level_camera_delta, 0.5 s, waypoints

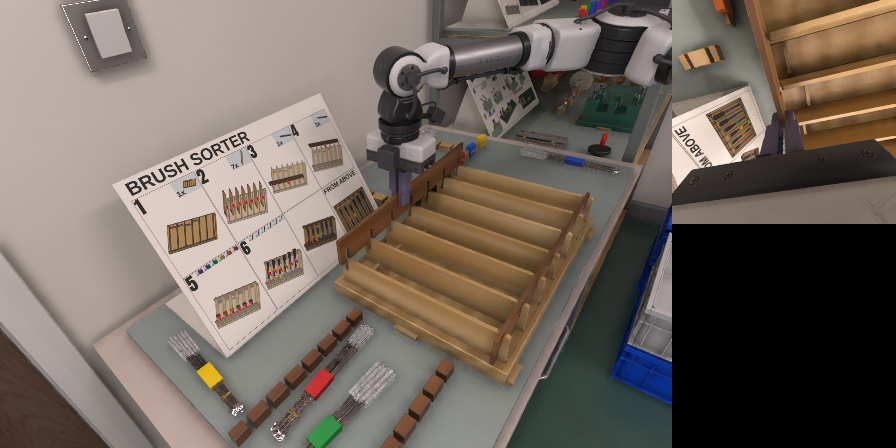R 80 385 610, 0 100 0, 75 0 -66, 5. Base. Camera 1308, -6 58 81, 99 10 0

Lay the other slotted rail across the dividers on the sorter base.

R500517500500500500495
